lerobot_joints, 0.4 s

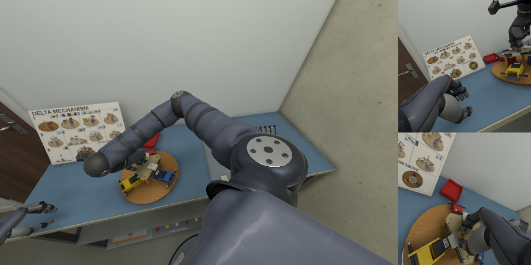R joints 81 28 -101 103 57 -109 146, 501 -164 127, 1 -1 -100, 36 -93 1, 12, tips 14 32 124, 24 59 125, 6 59 124, -10 43 56, -22 42 51. L joints 36 31 -31 74 90 -56 -38, 612 143 101, -1 -47 -88, -68 65 -34, 20, tips 15 -30 124, 21 -64 126, 4 -64 125, -12 -65 122, -27 -67 110. Torso joints 798. Base. Head -55 46. Camera 96 -66 661, 40 -58 -72, -82 -57 0
{"right_j1.pos": 80.6, "right_j2.pos": 27.5, "right_j3.pos": -101.4, "right_j4.pos": 103.3, "right_j5.pos": 57.3, "right_j6.pos": -108.5, "right_j7.pos": 146.1, "right_grip.pos": 13, "right_thumb_x.pos": 14.0, "right_thumb_y.pos": 31.9, "right_thumb_z.pos": 124.1, "right_index_x.pos": 23.8, "right_index_y.pos": 59.2, "right_index_z.pos": 125.1, "right_middle_x.pos": 6.3, "right_middle_y.pos": 59.3, "right_middle_z.pos": 124.4, "right_ring_x.pos": -9.9, "right_ring_y.pos": 42.8, "right_ring_z.pos": 56.0, "right_little_x.pos": -21.7, "right_little_y.pos": 41.6, "right_little_z.pos": 51.1, "left_j1.pos": 35.7, "left_j2.pos": 30.9, "left_j3.pos": -31.1, "left_j4.pos": 73.5, "left_j5.pos": 90.2, "left_j6.pos": -55.8, "left_j7.pos": -38.4, "left_grip.pos": 21, "left_thumb_x.pos": 15.1, "left_thumb_y.pos": -29.6, "left_thumb_z.pos": 124.4, "left_index_x.pos": 21.0, "left_index_y.pos": -64.4, "left_index_z.pos": 125.6, "left_middle_x.pos": 4.1, "left_middle_y.pos": -64.4, "left_middle_z.pos": 125.0, "left_ring_x.pos": -12.5, "left_ring_y.pos": -64.7, "left_ring_z.pos": 121.7, "left_little_x.pos": -27.5, "left_little_y.pos": -66.8, "left_little_z.pos": 109.6, "t1.pos": 798.4, "forward.pos": 0.0, "left.pos": 0.0, "turn_left.pos": 0.0, "pan.pos": -55.5, "tilt.pos": 45.7}

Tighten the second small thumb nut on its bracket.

{"right_j1.pos": 86.8, "right_j2.pos": 35.6, "right_j3.pos": -110.2, "right_j4.pos": 115.1, "right_j5.pos": 45.5, "right_j6.pos": -91.0, "right_j7.pos": 122.9, "right_grip.pos": 19, "right_thumb_x.pos": 13.8, "right_thumb_y.pos": 28.5, "right_thumb_z.pos": 124.6, "right_index_x.pos": 23.9, "right_index_y.pos": 62.7, "right_index_z.pos": 125.4, "right_middle_x.pos": 6.2, "right_middle_y.pos": 62.9, "right_middle_z.pos": 124.8, "right_ring_x.pos": -10.0, "right_ring_y.pos": 43.0, "right_ring_z.pos": 55.8, "right_little_x.pos": -21.1, "right_little_y.pos": 40.9, "right_little_z.pos": 51.3, "left_j1.pos": 35.8, "left_j2.pos": 30.9, "left_j3.pos": -31.2, "left_j4.pos": 73.5, "left_j5.pos": 90.2, "left_j6.pos": -55.7, "left_j7.pos": -38.4, "left_grip.pos": 20, "left_thumb_x.pos": 15.1, "left_thumb_y.pos": -29.7, "left_thumb_z.pos": 124.4, "left_index_x.pos": 20.9, "left_index_y.pos": -64.1, "left_index_z.pos": 125.6, "left_middle_x.pos": 4.1, "left_middle_y.pos": -64.0, "left_middle_z.pos": 125.2, "left_ring_x.pos": -12.5, "left_ring_y.pos": -65.3, "left_ring_z.pos": 121.7, "left_little_x.pos": -27.4, "left_little_y.pos": -67.5, "left_little_z.pos": 109.5, "t1.pos": 798.8, "forward.pos": 0.0, "left.pos": 0.0, "turn_left.pos": 0.0, "pan.pos": -55.4, "tilt.pos": 45.7}
